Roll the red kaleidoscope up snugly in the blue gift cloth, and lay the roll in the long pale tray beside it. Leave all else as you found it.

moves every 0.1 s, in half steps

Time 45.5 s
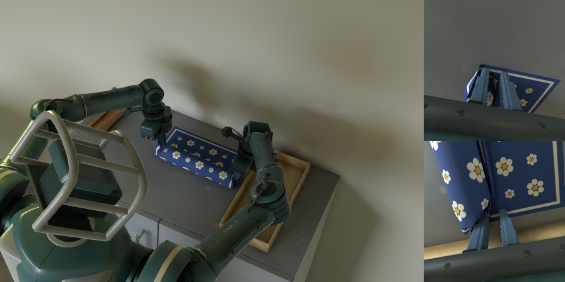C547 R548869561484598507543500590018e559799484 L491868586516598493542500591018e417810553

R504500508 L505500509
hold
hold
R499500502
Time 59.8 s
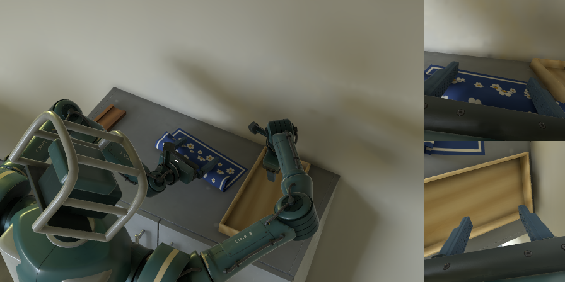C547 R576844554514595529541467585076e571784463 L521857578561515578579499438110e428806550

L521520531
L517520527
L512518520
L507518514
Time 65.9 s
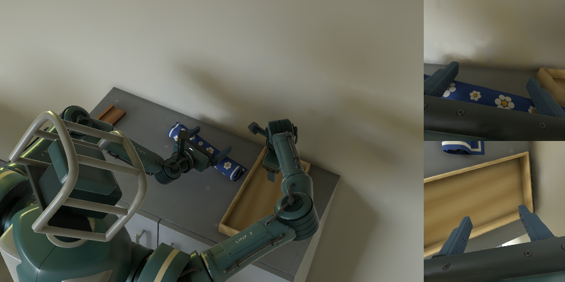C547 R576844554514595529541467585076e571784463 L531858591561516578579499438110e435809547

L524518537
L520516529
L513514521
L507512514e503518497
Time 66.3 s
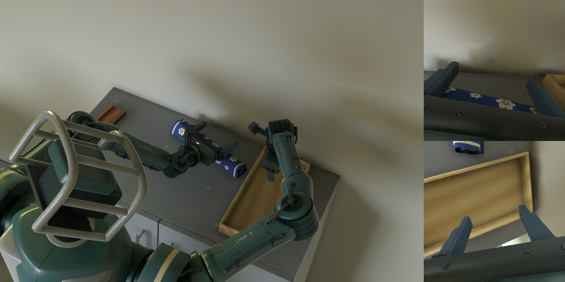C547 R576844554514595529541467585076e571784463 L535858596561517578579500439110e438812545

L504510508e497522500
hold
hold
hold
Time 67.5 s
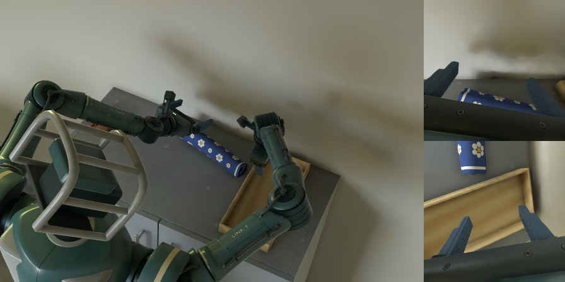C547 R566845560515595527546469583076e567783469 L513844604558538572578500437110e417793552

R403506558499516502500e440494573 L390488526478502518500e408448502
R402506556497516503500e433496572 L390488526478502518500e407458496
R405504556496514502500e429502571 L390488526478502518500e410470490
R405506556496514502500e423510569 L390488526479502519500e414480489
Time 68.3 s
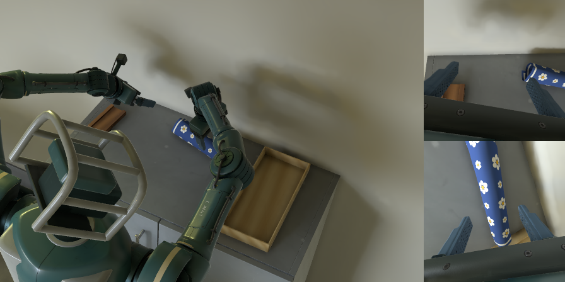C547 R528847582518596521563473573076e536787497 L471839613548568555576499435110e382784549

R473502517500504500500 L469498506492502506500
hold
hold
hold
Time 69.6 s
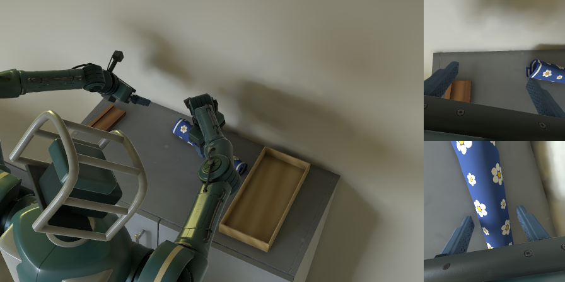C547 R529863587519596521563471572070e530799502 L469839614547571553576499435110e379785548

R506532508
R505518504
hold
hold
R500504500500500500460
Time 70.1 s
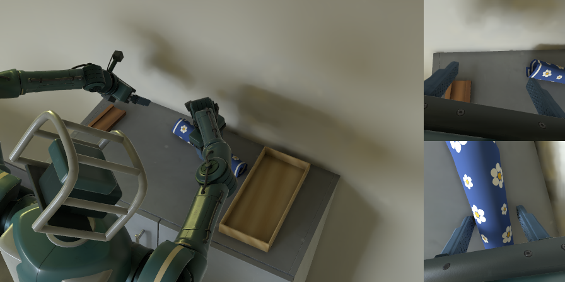C547 R530866588519596521563471572070e528803503 L469839614547570553576499434110e379785548

R500504500500500500460
R500504500500500500460
R502502501503500500460
R502500501503500500460
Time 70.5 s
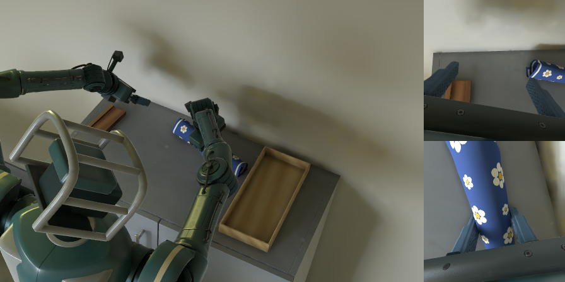C547 R530867588519596522563471572048e529803503 L469839614547571553576499434110e379785548

R500500500500500500490
R500500500500500500490
R500500500500500500490
hold
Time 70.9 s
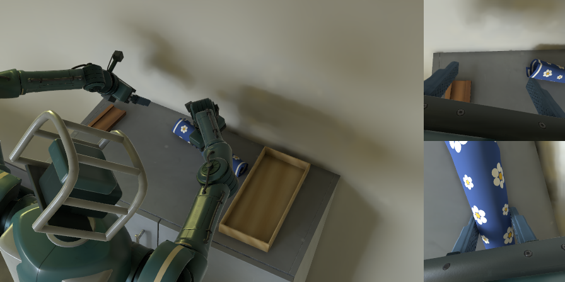C547 R530867588519596522563471572048e529803502 L469839614547571553576499434110e379785548

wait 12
R500500500
hold
hold
hold
hold
hold
hold
hold
hold
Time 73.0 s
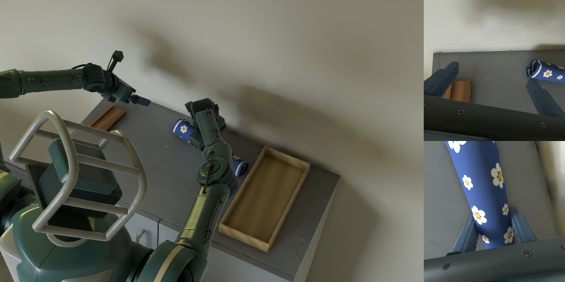C547 R530867588519596522563471572048e529803502 L469839614547571553576499434110e379785548

hold
hold
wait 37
R504478495499504502500
R510454490499510502500e511466493
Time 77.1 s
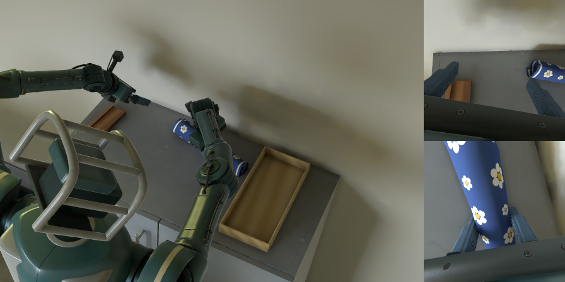C547 R530866588519596521564471571048e529802502 L469839614547571553576499435110e379785548

R522430482499518504500e523448485
R531422471498526506500e532444477
R540436461498532509500e544452474
R545460454497536510500e547464471
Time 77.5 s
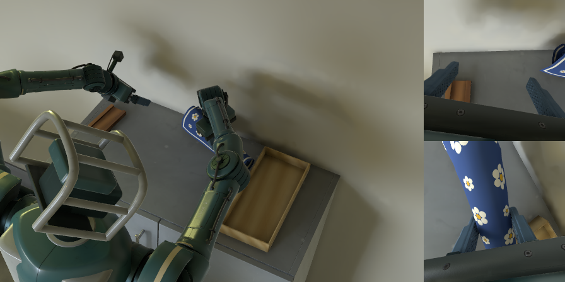C547 R536851582519596518576474559048e536791498 L469839614547571553576499434110e379785548

R548484451497536510500
R548494451497536510500
R548500451495536509500
R549500453496538507500
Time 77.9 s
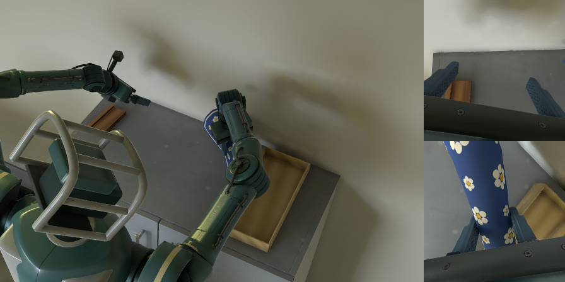C547 R546849572516598512591481537048e546787492 L469839614547571553576499434110e379785548

R548502451498538509500
R549500450498536509500e542488465
R549500453497536510500e536490465
R547500453497536510500e534492465
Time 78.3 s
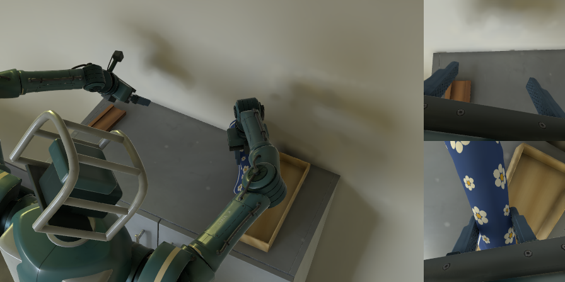C547 R557850562512599507599487512048e555785484 L469839614547570553576499434110e379785548

R548502451498538509500e536496465
R548500451498538509500e535494461
R549500453498536509500
R549502453496536507500
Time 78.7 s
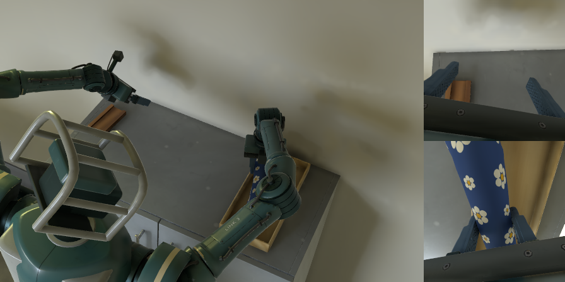C547 R567850552507600503599494485048e562784476 L469839614547570553576499434110e379785548

R547500453495536509500
R544500456498534509500
R536500465499528507500e528514466
R526500475499520504500
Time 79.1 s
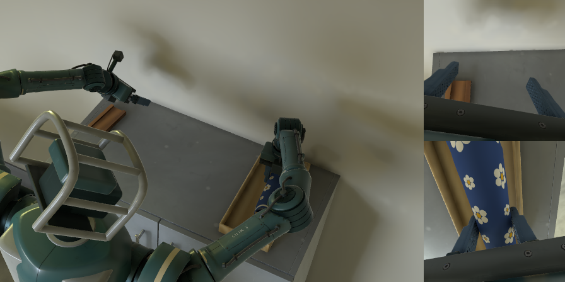C547 R576850543501600500592500461048e568786468 L469839614547570553576499434110e379785548

R514500486499510502500
hold
hold
hold
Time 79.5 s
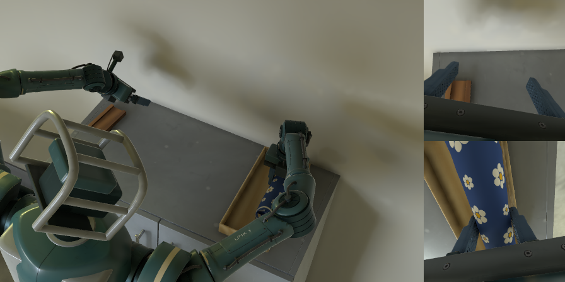C547 R578851541500600500590500457048e570786467 L469839614547571553576499435110e379785548

hold
hold
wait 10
R498514496
R494530492
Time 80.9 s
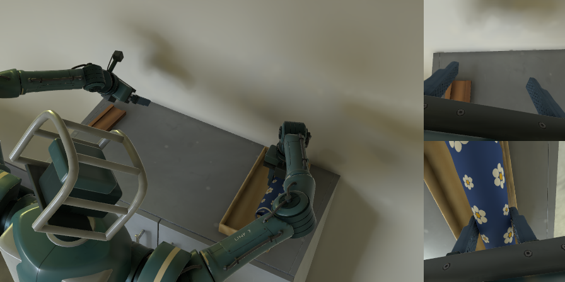C547 R577853540500600500591500458048e570787467 L469839614547571553576499434110e379785548

R488546493
R481550498
R475544505
R471530510
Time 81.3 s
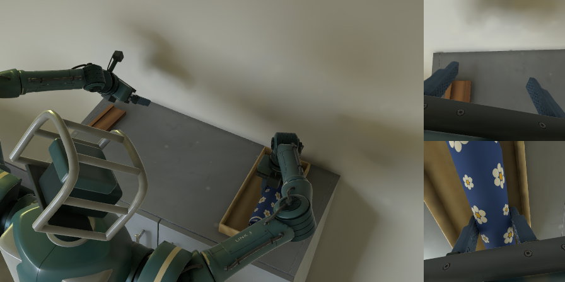C547 R573862541500600500591500457048e571791467 L469839614547571553576499434110e379785548

R469518513
R470512514
R475510511e490498515
R485512506
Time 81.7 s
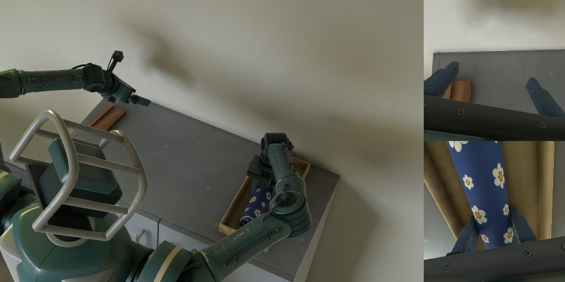C547 R568865543500600500590500457048e569792470 L469839614547571553576499435110e379785548

R493506502
hold
hold
R500500500
R500500500500500500518
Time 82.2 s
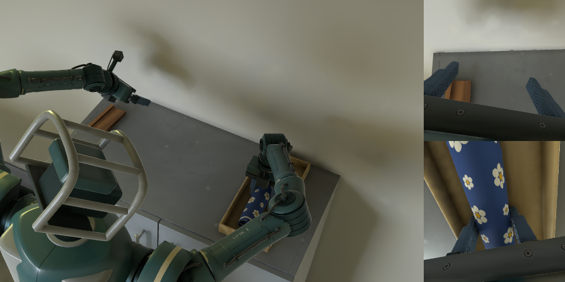C547 R567866543500600500591500457049e569792471 L469839614547571553576499434110e379785548

hold
R500500500
hold
R500498500
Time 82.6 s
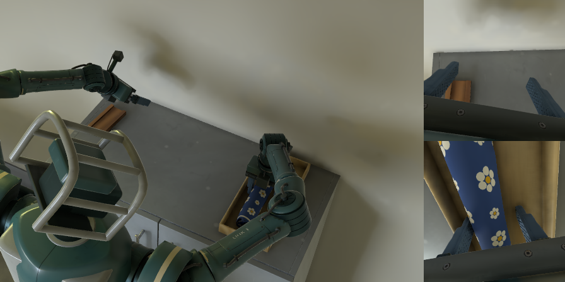C547 R567866543500600500590500457066e569792471 L469839614547571553576499434110e379785548

R500482500
R500460500
R498434499
R492416494e497458485
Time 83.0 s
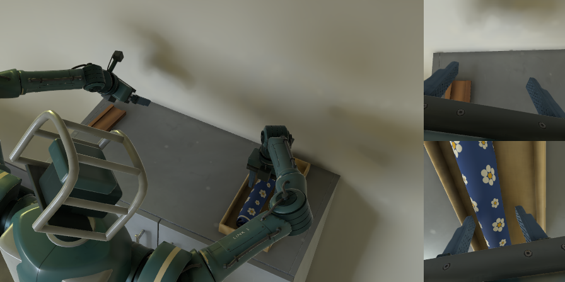C547 R567856543500600500591500457066e569789470 L469839614547571553576499434110e379785548

R478416474
R460428454
R447446438
R439458432499500502500e514468445
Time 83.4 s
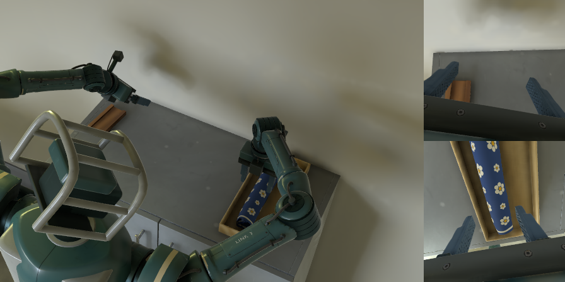C547 R558842533500600500590500457066e570780461 L469839614547571553576499434110e379785548

R438466428e512470445
R438466428e509474448
R438468431e507480451
R440468435e504482457
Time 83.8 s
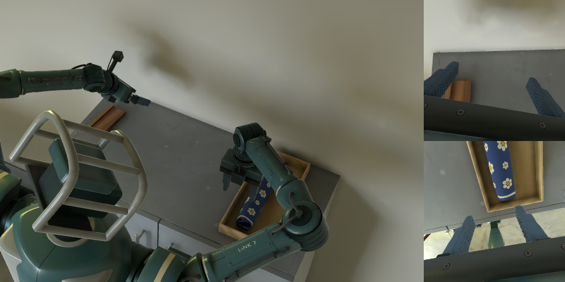C547 R545835518500600500591500457066e572774450 L469839614547571553576499434110e379785548

R454476446
R466482462
R482492480
hold
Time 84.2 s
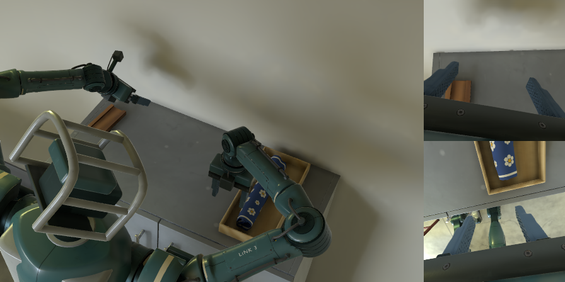C547 R539832511500600500590500457066e573772445 L469839614547570553576499434110e379785548

hold
hold
hold
hold
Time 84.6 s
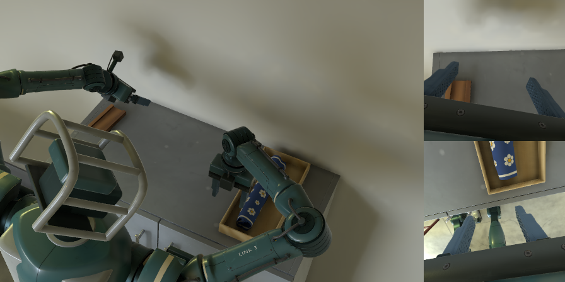C547 R539832511500600500590500457066e573772445 L469839614547571553576499435110e379785548

hold
hold
hold
hold
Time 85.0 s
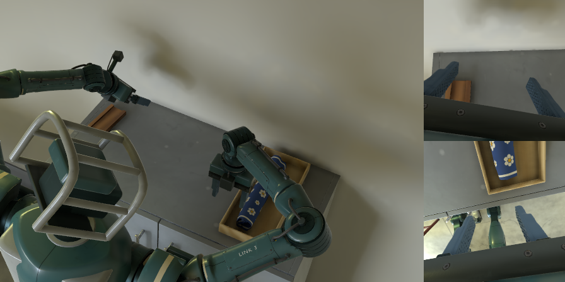C547 R539832511500600500590500457066e573772445 L469839614547571553576499434110e379785548

done
